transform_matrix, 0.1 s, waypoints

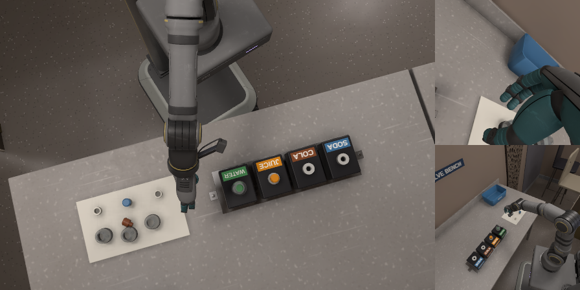R 437 -243 164, 0 0 -100, 80 -60 0, 38, tips 13 14 105, 18 65 105, 4 64 106. Base. Camera 484 -203 1094, -11 8 -99, 54 84 0
matrix: 0.602 0.799 0.000 0.437 0.799 -0.602 -0.001 -0.243 0.000 0.000 -1.000 0.164; gripper: 0.038; thumb: 0.013 0.014 0.105; index: 0.018 0.065 0.105; middle: 0.004 0.064 0.106
base: 0.000 0.000 0.000

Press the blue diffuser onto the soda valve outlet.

matrix: 0.648 0.762 -0.006 0.404 0.762 -0.648 -0.003 -0.321 -0.006 -0.003 -1.000 0.164; gripper: 0.039; thumb: 0.013 0.013 0.105
base: 0.001 0.000 0.000
